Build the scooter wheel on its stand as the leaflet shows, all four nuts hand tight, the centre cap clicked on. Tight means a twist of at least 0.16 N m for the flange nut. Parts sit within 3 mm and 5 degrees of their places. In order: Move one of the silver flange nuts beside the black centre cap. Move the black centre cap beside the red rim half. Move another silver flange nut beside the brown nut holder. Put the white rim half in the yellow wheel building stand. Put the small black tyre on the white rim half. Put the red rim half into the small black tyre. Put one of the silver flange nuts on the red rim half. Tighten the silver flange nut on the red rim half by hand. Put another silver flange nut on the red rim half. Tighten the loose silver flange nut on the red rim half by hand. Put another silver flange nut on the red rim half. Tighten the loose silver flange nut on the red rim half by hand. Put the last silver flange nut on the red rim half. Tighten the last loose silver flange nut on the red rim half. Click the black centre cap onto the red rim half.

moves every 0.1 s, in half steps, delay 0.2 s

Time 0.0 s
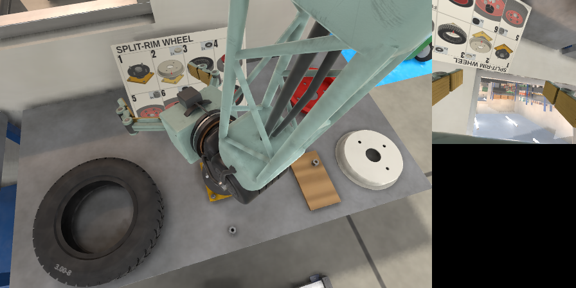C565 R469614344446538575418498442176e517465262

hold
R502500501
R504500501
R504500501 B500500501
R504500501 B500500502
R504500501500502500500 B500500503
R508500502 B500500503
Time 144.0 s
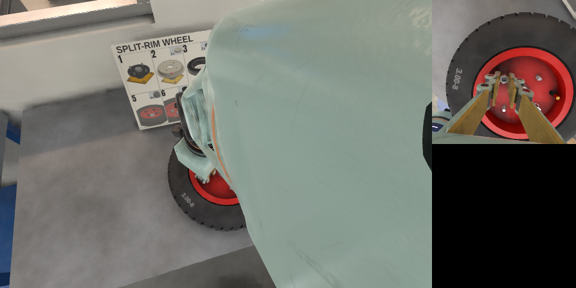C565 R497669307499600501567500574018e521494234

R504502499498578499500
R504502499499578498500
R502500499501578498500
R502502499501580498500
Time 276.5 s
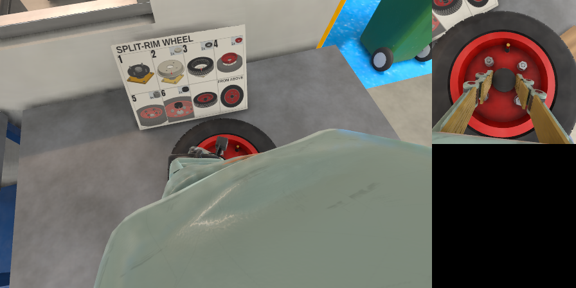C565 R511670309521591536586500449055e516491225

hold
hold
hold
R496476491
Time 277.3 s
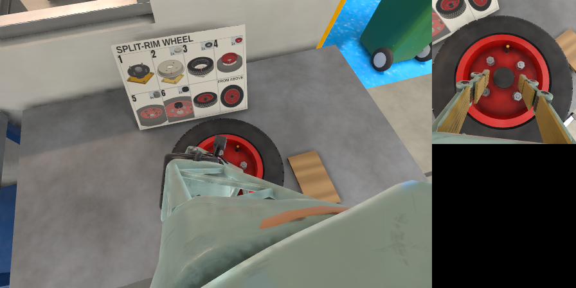C565 R509662307521590537587500450072e518488219

R511444445
R513462456
R509476467
R504490485
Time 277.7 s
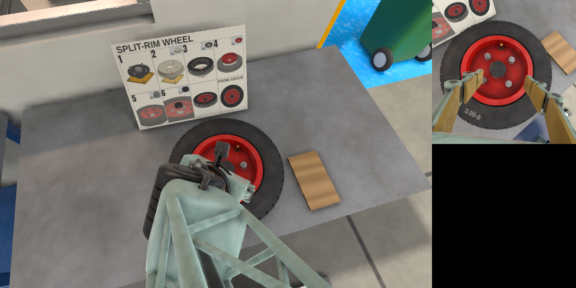C565 R510648296521590538587500450100e524480200

hold
hold
hold
hold
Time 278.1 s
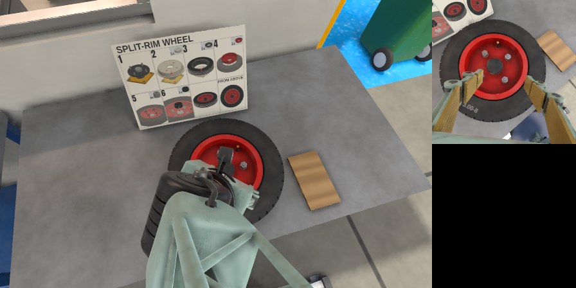C565 R511646293521590537587500450100e527478194

hold
hold
hold
hold
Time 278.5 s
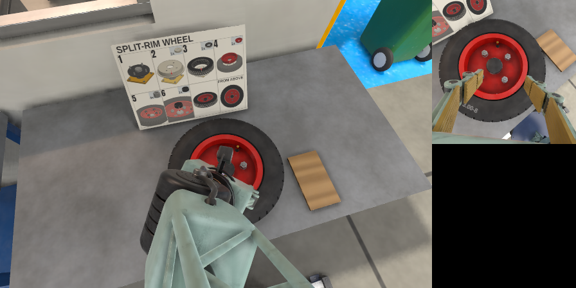C565 R511646293521591537587500450100e527478194

hold
hold
hold
hold
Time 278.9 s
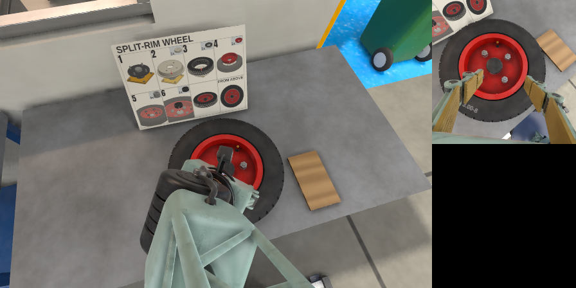C565 R511646293521591537587500450100e527478194

done
